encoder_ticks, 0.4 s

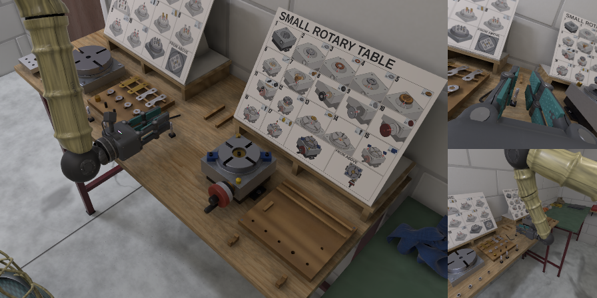R joints 115 -15 -17 134 8 102 -156, 680 -298 943, 100 -7 -4, -7 -100 1, 24. Torso joints 656. Base. Camera 181 -946 1650, 53 45 -71, 65 -76 0
3361,1879,1855,3574,2144,3206,269,24,656,0,0,2048

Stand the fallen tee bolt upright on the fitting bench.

3525,1853,1840,3642,2029,2979,280,78,653,0,0,2048
